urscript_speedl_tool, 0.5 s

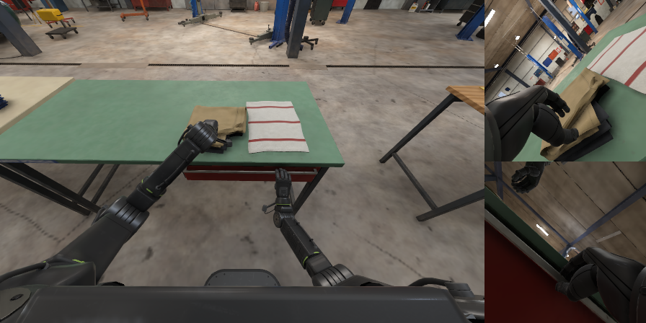R 162 617 420, 1 21 98, 0 -98 21, 7, tips 13 31 104, 18 50 106, 3 51 105, -10 51 102, -23 47 91. L -111 448 484, -6 94 33, -2 33 -94, 30, tips 13 -18 104, 17 -60 105, 3 -60 105, -10 -60 102, -23 -62 92. Base. Head 0 52. Camera 1385, 0 79 62, 100 0 0

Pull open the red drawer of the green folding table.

speedl(in_tool([0.001, -0.005, -0.025, 0.00, 0.00, 0.00]), a=5) # right
rq_move(255) # right
set_thumb([0.000, 0.000, 0.000]) # right
set_index([0.000, 0.000, 0.000]) # right
set_middle([0.000, 0.000, 0.000]) # right
set_ring([0.000, 0.000, 0.000]) # right
set_little([0.000, 0.000, 0.000]) # right
speedl(in_tool([0.000, 0.000, 0.000, 0.00, 0.00, 0.00]), a=5) # left
rq_move(161) # left
set_thumb([0.000, 0.000, 0.000]) # left
set_index([0.000, 0.000, 0.000]) # left
set_middle([0.000, 0.000, 0.000]) # left
set_ring([0.000, 0.000, 0.000]) # left
set_little([0.000, 0.000, 0.000]) # left
set_base([0.000, 0.000, 0.000])
set_head([0.00, 0.00])
